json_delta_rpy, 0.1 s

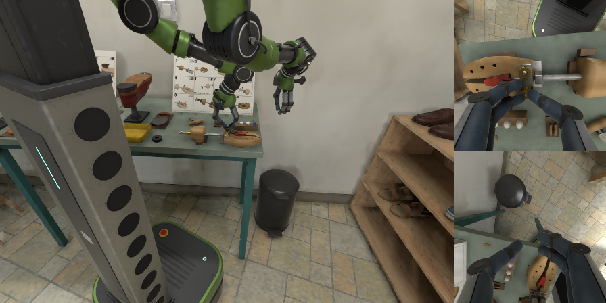R 546 -266 918, 0 -1 -100, -68 -73 1, 23, tips 0 -21 146, 12 19 146, -12 19 146. L 385 -100 861, 3 -7 -100, -31 95 -7, 5, tips 0 4 141, 12 -22 147, -12 -15 145. Base. Camera -292 -503 1265, 72 42 -56, 52 -86 2

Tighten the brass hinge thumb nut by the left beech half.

{"left": {"rotation": {"roll": 0.0, "pitch": 0.0, "yaw": -0.3}, "grip": 0.00}}
